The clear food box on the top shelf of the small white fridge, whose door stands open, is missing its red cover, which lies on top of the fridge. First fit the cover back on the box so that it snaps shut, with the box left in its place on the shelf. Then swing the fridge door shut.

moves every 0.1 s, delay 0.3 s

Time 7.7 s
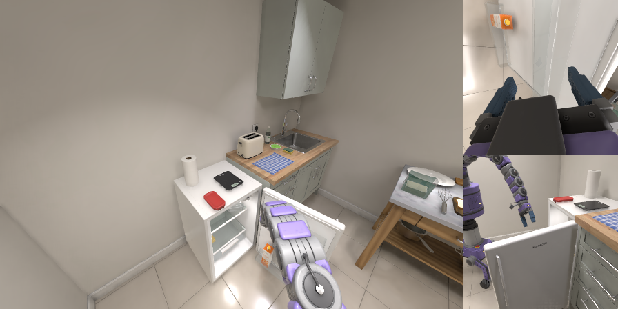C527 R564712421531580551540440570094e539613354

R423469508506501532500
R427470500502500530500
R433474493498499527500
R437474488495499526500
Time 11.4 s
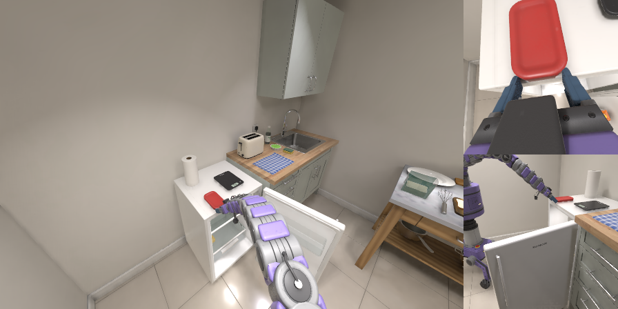C527 R483697437454570555576500565068e523614358

R501499498500500500490
R501498498500500500490
R501495499500500500490
R501489500
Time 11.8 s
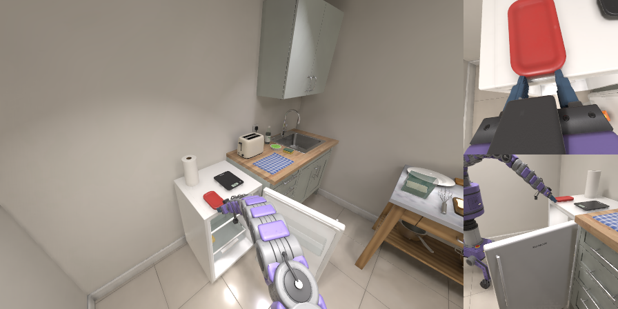C527 R483697437454570555576500565049e523614358

R502483501
R502481501
R501487500
R501494499
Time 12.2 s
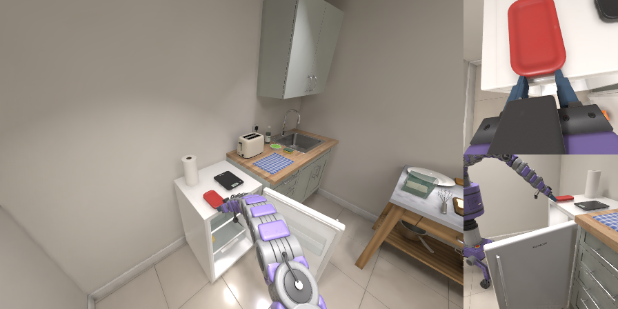C527 R483693437454570555576500565049e523611358

hold
hold
hold
hold
R500497499
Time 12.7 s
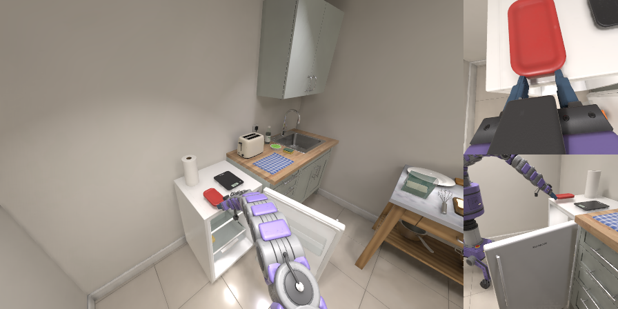C527 R483691438454570555576500565049e523609357

hold
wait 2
R512497480
R523497462
R528498454
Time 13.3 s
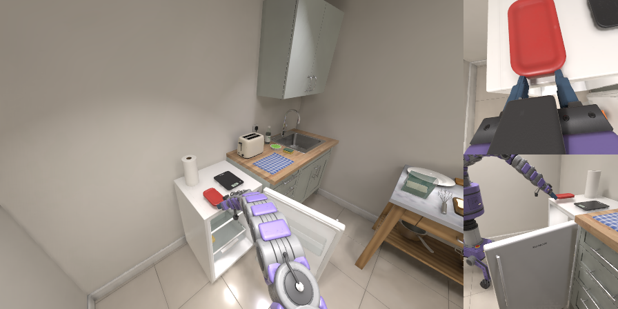C527 R483690438454570555576500565049e523609357

R525501455499500500500e525483483
R527502455
R529502450
R528500450
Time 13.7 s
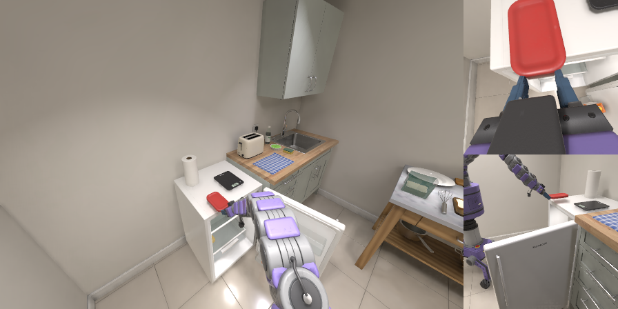C527 R492690424454569556577499564049e527601351

R526501456
R521508459499501500500e531502482
R514518462499502501500e516509488
R507529468499505501500
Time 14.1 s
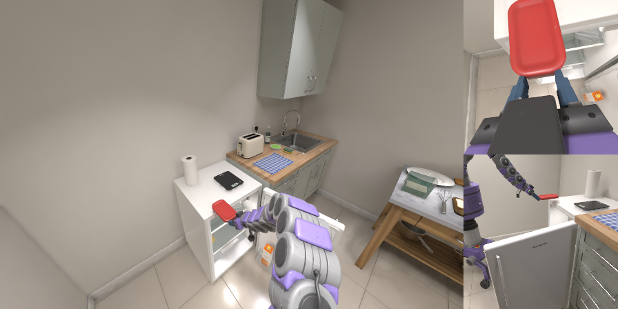C527 R504690405454569556577499564049e545596342

R501537474499508500500
R498543476499510500500
R499543476500511500500
R499544474500511500500
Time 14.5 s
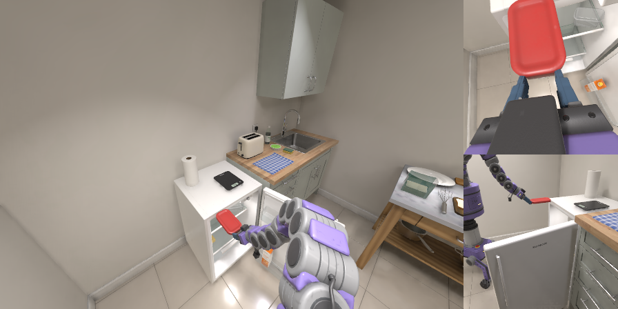C527 R508702389458569559582500557049e549602338

R499544475500511499500
R498544475500511500500
R495539476501511500500e480545498
R497524484501507500500
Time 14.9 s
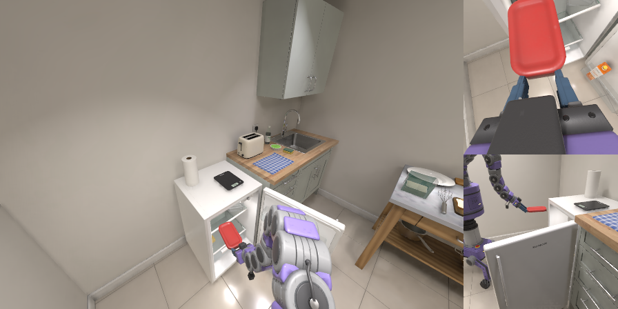C527 R508719381467569564589501545049e541615340

R499508493
hold
hold
hold
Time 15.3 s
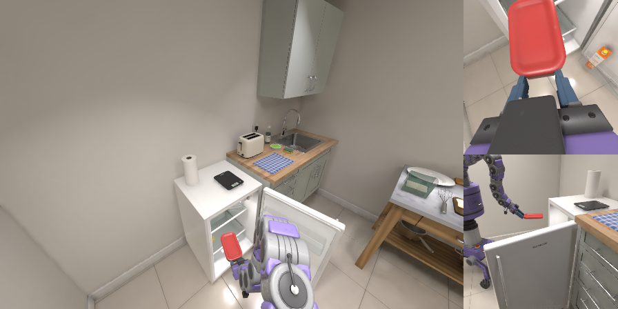C527 R507733373476569568594500533049e534632339

hold
R500498500
hold
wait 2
R500501500
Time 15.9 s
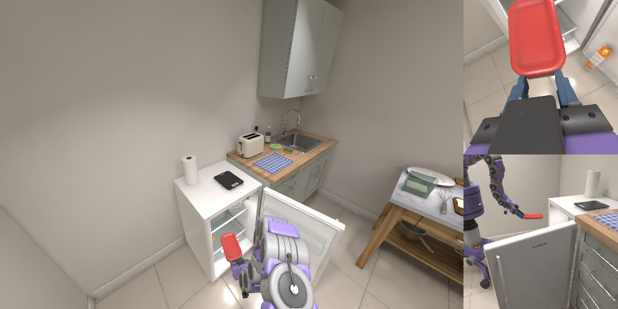C527 R506733373476569568594500533049e533632340

R500506500e499507501
R501514499e499514501
R501521498e500522500
R501524499e501525501
R500525500e499526501
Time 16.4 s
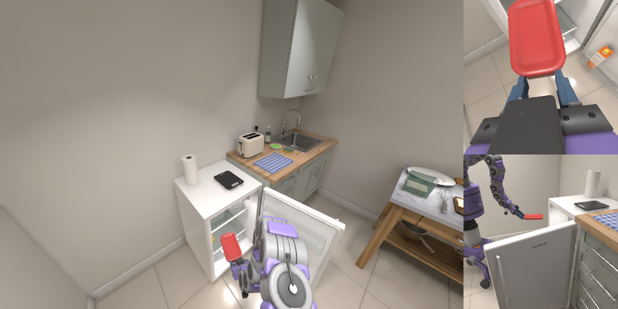C527 R506733373476569568594500533049e533632340

R500523499e499524501
R501518499
R501510499e501511501
hold
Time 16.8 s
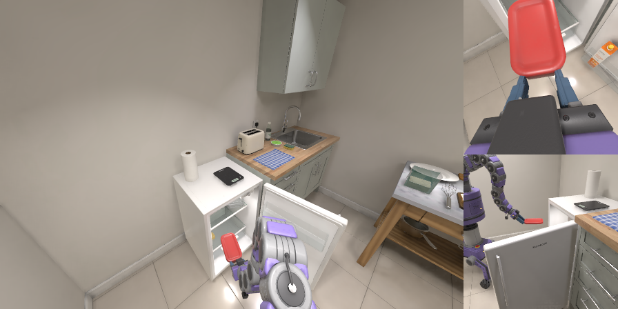C527 R506735373476569568594500533049e532633340

hold
hold
hold
hold
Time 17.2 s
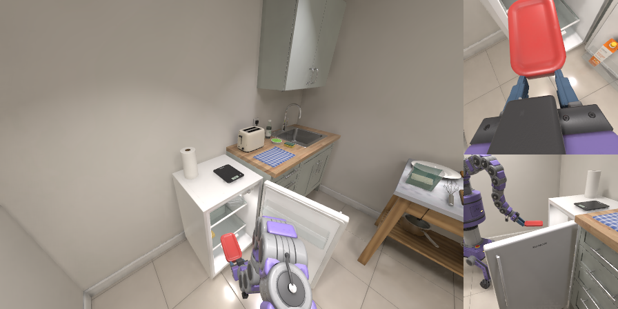C527 R506734373476569568594500533049e533634340

B502500500
B508500500
B519500500
B530499500
